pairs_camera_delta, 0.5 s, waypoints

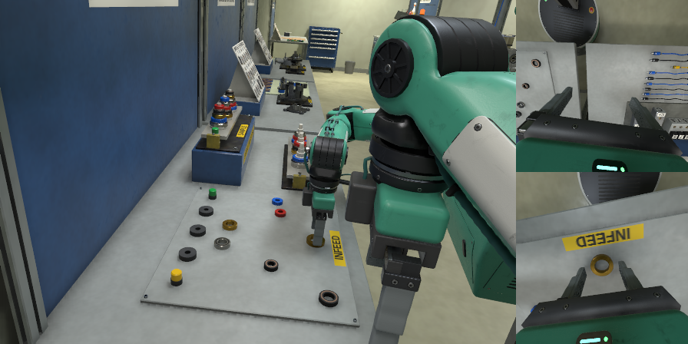R 144 148 950, -6 91 40, -8 40 -91, 62. L 116 114 368, -6 91 41, -23 38 -89, 110. Camera 537, 7 -91 -40

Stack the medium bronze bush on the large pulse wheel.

R: position x=+0 y=+14 z=+8 rotation rx=-0.1 ry=+0.0 rz=+0.0 | L: position x=+0 y=+0 z=+0
